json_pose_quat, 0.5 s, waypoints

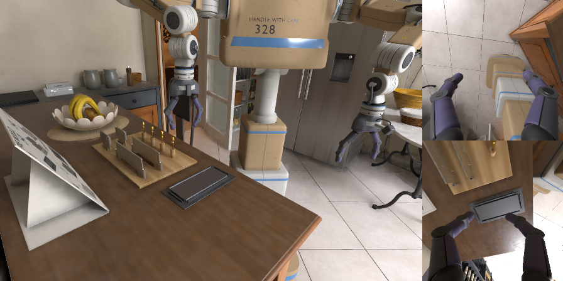R 310 -351 208, 1 1 -100, -39 92 0, 58, tips 0 -43 146, 0 32 147. L 398 203 131, 0 0 -100, 13 -99 0, 113, tips 0 65 146, 0 -65 147. Base. Camera 1036 -315 481, -91 6 -42, 6 100 3
{"right": {"position": [0.310, -0.351, 0.208], "rotation": [0.003, -0.196, 0.981, 0.003], "gripper": 0.058, "thumb": [0.000, -0.043, 0.146], "index": [0.000, 0.032, 0.147]}, "left": {"position": [0.398, 0.203, 0.131], "rotation": [0.000, -0.998, -0.067, -0.002], "gripper": 0.113, "thumb": [0.000, 0.065, 0.146], "index": [0.000, -0.065, 0.147]}, "base": [0.000, 0.000, 0.000]}

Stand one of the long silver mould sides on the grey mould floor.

{"right": {"position": [0.249, -0.452, 0.174], "rotation": [0.001, -0.293, 0.956, 0.001], "gripper": 0.029, "thumb": [0.000, -0.027, 0.146], "index": [0.000, 0.020, 0.146]}, "left": {"rotation": [0.000, -0.998, -0.070, -0.004], "index": [0.000, -0.064, 0.147]}, "base": [0.000, 0.000, 0.001]}
